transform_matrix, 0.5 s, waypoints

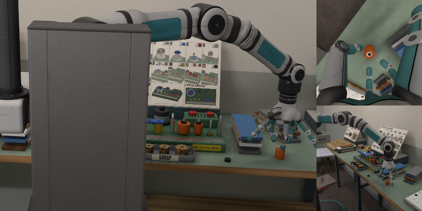R 343 -662 24, 0 0 -100, 97 -26 0, 63, tips 0 -39 146, 113 -36 129, 23 32 147, -23 32 146, -112 -36 129. Base. Camera -1178 -19 646, 94 -12 -31, -11 -99 5
matrix: 0.260 0.966 -0.001 0.343 0.966 -0.260 0.000 -0.662 0.000 -0.001 -1.000 0.024; gripper: 0.063; thumb: 0.000 -0.039 0.146; index: 0.113 -0.036 0.129; middle: 0.023 0.032 0.147; ring: -0.023 0.032 0.146; little: -0.112 -0.036 0.129
base: 0.000 0.000 0.000

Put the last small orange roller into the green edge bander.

matrix: 0.128 0.992 0.004 0.343 0.992 -0.128 -0.002 -0.662 -0.001 0.004 -1.000 -0.004; gripper: 0.028; thumb: 0.000 -0.021 0.146; middle: 0.012 0.016 0.147; ring: -0.012 0.017 0.147
